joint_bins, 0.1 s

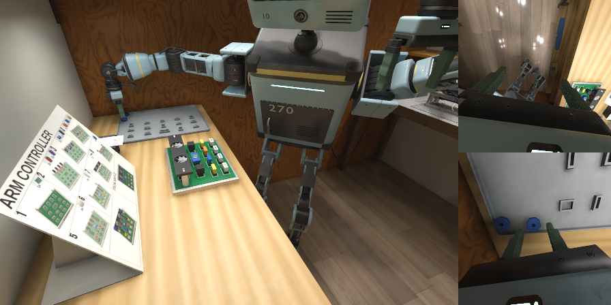R joints 115 109 -94 59 -84 84 -9, 167 -830 849, -1 0 -100, 66 76 -1, 48. L joints 162 52 -85 114 -49 112 -78, 354 241 1160, 0 0 -100, 52 -86 0, 110. Torso joints 354. Base. Camera 938 72 1293, -78 -32 -54, -38 92 0

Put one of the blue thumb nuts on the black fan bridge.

128 128 128 128 128 128 128 110 128 128 128 128 128 128 128 255 128 128 128 128
